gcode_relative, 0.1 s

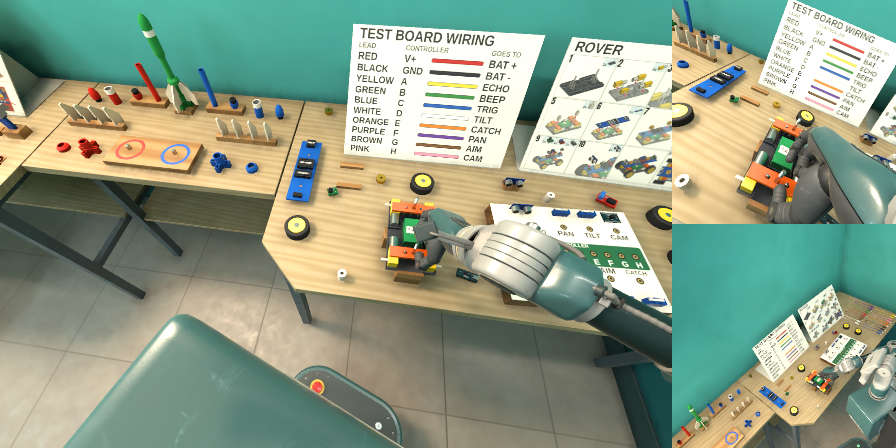R 410 17 854, -13 27 -96, 94 33 -3, 18, tips 17 24 107, 17 71 108, 7 43 74, -10 40 66, -21 39 59. Base. Head 28 58. Camera 113 30 1354, 46 25 -85, 48 -88 0

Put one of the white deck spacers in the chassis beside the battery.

G91 G1 X-0.5 Y-0.3 Z0.8 A0.0 B0.0 C0.0 S17.1
